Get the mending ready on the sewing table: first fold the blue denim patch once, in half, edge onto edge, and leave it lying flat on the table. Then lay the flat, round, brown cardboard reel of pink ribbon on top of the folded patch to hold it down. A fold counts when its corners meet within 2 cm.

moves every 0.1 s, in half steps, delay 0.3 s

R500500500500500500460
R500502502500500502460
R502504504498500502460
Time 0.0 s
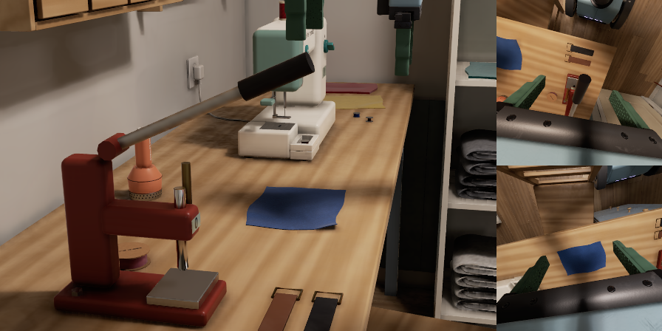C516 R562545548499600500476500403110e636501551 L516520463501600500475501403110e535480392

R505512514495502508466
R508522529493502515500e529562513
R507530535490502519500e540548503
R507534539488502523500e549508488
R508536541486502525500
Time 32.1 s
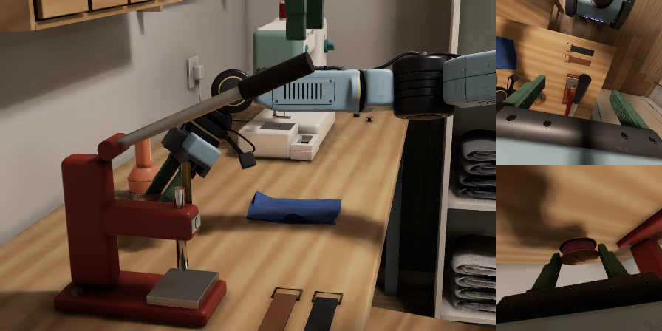C516 R464592527442578476538500408063e571550537 L516520463501600500475501403110e535480392

R592498548498460500500
R592498548500462500500
R592498548500462500500
R592496548498462500500
R590498548498462500500
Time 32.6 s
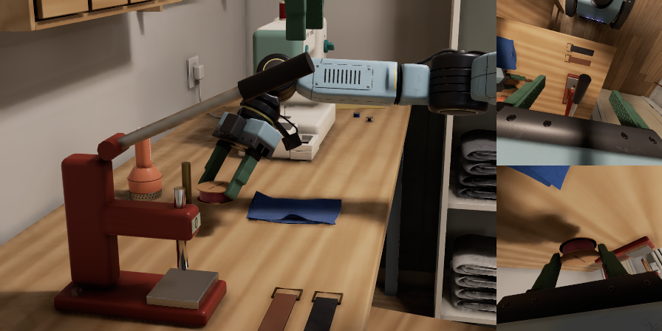C516 R489591540454578458568500427063e587550547 L516520463501600500475501403110e535480392

R586506546498464500500
R579516541498468500500
R556526531500478500500e514496505
R532536519500486500500
R515540507500492500500
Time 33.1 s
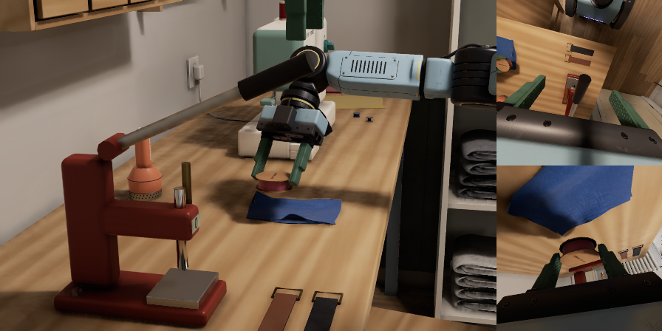C516 R512592552470577444588500453063e596549551 L516520463501600500475501403110e535480392

R508544503
R504540502
R502534502
R500520500
hold
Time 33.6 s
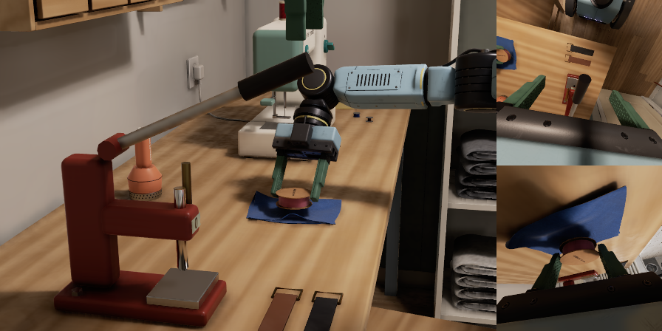C516 R517603555474578442591500459063e596552550 L516520463501600500475501403110e535480392

hold
R500500500
R500500500500500500517
hold
hold
hold
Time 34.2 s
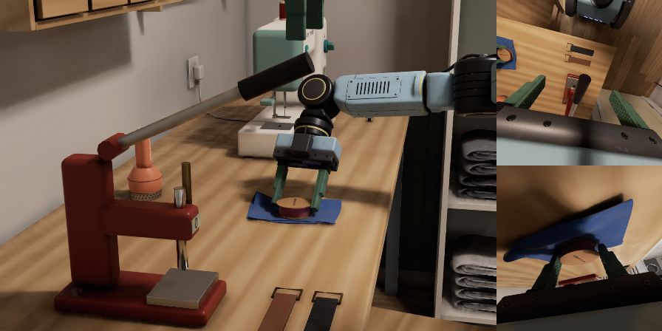C516 R517605555474578443591500459065e595553550 L516520463501600500475501403110e535480392

R500498500
R500478500
R500454498
R505430490
R514414481
R525412462
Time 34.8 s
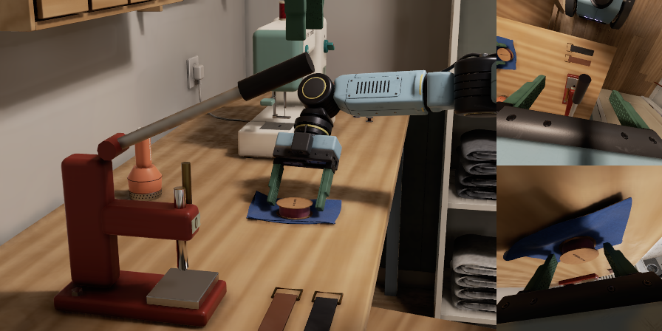C516 R517602555474578443591500459080e596551551 L516520463501600500475501403110e535480392

R535422447
R532442451500500500500e555470515
R521462466e533476509
R510482483
hold
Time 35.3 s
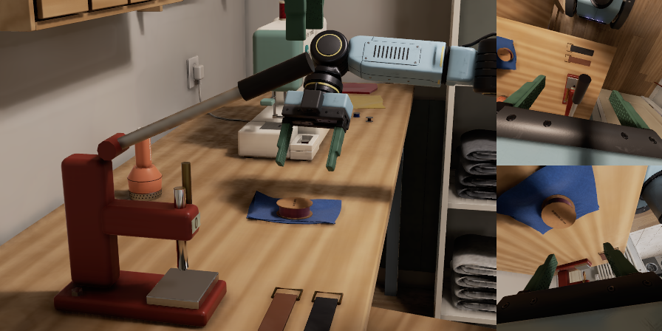C516 R523581546474578443591500459080e610543556 L516520463501600500475501403110e535480392

hold
hold
hold
hold
hold
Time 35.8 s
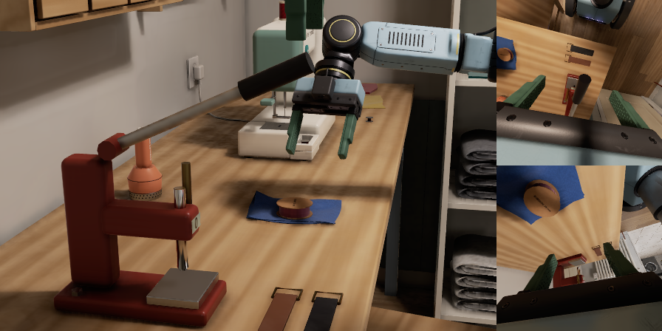C516 R525578542474578443591500459080e612541556 L516520463501600500475501403110e535480392

hold
hold
hold
hold
hold
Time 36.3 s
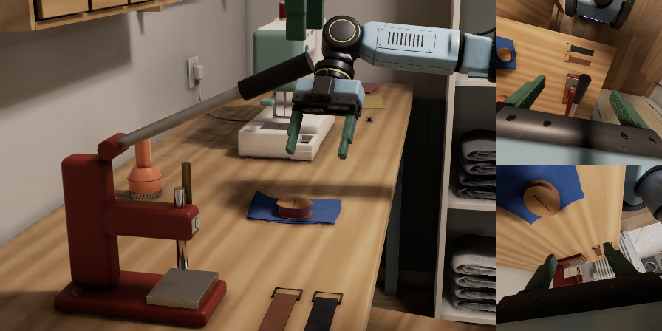C516 R525578542474578443591500459080e612541556 L516520463501600500475501403110e535480392

done
